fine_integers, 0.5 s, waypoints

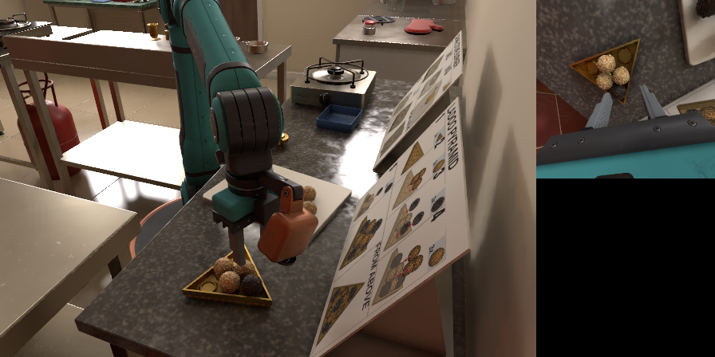R 653 35 83, 0 0 -100, -51 86 0, 50. Camera 1147 -57 528, -82 20 -53, 25 97 -2
65281,3536,8281,-8288,30269,14,4958

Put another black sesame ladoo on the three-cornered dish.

55522,8255,8958,690,31409,69,4958
